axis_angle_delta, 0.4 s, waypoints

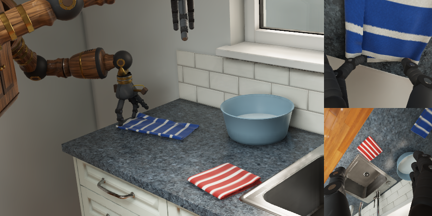R 685 30 445, 0 0 -100, 0 100 0, 126, tips 0 -75 145, 23 74 147, 0 74 147, -23 74 147. L 444 501 18, 0 0 -100, -49 -87 0, 74, tips 0 57 146, 23 -101 131, 0 -34 147, -23 -101 131. Camera 682 -1374 718, -5 94 -34, 100 3 -8

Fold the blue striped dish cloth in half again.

right position: 0.1 0.0 0.0
left position: -0.1 0.0 -0.3; rotation: 0.95 -0.30 0.06 0.6; gripper: 8.3; thumb: 0.0 1.0 0.0; index: 0.0 -0.3 -0.3; middle: 0.0 0.0 0.0; ring: 0.0 -0.3 -0.3
